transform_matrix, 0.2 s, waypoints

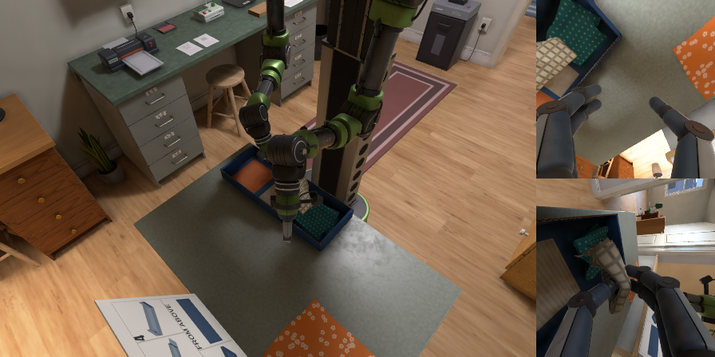R 363 180 140, 3 93 -37, 2 37 93, 0, tips 0 -9 147, 12 7 148, -12 7 148. L 520 332 191, -1 -1 -100, 71 71 -2, 66, tips 0 42 145, 12 -41 147, -12 -41 147. Base. Camera 828 678 950, -38 -52 -77, -75 65 -7
right matrix: -1.000 0.016 0.027 0.363 0.031 0.374 0.927 0.180 0.005 0.927 -0.375 0.140; gripper: 0.000; thumb: 0.000 -0.009 0.147; index: 0.012 0.007 0.148; middle: -0.012 0.007 0.148
left matrix: -0.707 0.707 -0.012 0.520 0.707 0.707 -0.010 0.332 0.001 -0.016 -1.000 0.191; gripper: 0.066; thumb: 0.000 0.042 0.145; index: 0.012 -0.041 0.147; middle: -0.012 -0.041 0.147
base: 0.000 0.000 0.000

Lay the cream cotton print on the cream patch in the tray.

right matrix: -1.000 0.016 0.027 0.362 0.030 0.373 0.927 0.196 0.005 0.928 -0.373 0.127; thumb: 0.000 0.002 0.142; index: 0.012 -0.001 0.144; middle: -0.012 -0.003 0.144
left matrix: -0.700 0.714 -0.013 0.520 0.714 0.700 -0.009 0.332 0.003 -0.016 -1.000 0.191
base: 0.000 0.000 -0.001
